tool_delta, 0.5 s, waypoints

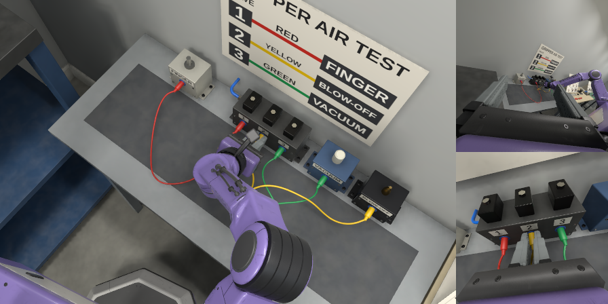R 70 956 425, 49 58 65, 80 0 -60, 13. L -633 644 421, 93 7 37, 37 -30 -88, 94. Camera 1010, 0 93 38, 100 0 0

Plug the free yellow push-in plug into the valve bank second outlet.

R500499493501500499517 L500501499500500500500
